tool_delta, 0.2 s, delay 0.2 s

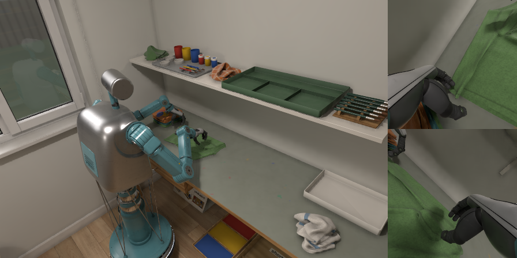R -40 1000 1467, 20 96 21, 67 -29 69, 37, tips 15 21 124, 21 73 125, 4 73 125. L -214 1016 1743, -14 99 -5, -93 -15 -33, 60, tips 15 -9 125, 21 -83 126, 4 -85 125. Base. Camera 1875, -5 52 85, 100 9 0

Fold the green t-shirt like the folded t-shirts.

R504456488511498510499t500500500i500499500m500499500 L532541501507500492490t500495500i500505500m500505500 B500500500
